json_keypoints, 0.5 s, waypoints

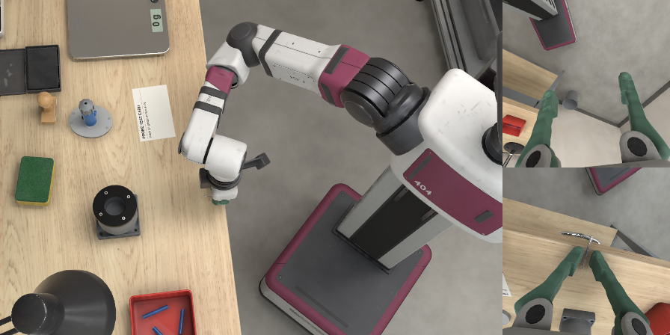R 277 -359 15, 0 0 -100, 71 71 0, 13. L 271 287 262, 0 0 -100, 0 100 0, 100. Camera 675 -156 1354, -34 -13 -93, -60 79 11
{"right": {"points": [276.4, -358.4, 135.4, 264.9, -370.2, 15.4, 288.3, -346.9, 15.4]}, "left": {"points": [270.8, 287.5, 382.2, 270.8, 347.5, 262.2, 270.8, 227.5, 262.2]}}

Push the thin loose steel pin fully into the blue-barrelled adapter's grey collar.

{"right": {"points": [247.3, -328.8, 130.2, 250.5, -355.2, 12.0, 273.8, -331.8, 12.1]}, "left": {"points": [270.7, 287.3, 382.1, 270.7, 347.3, 262.1, 270.7, 227.3, 262.1]}}
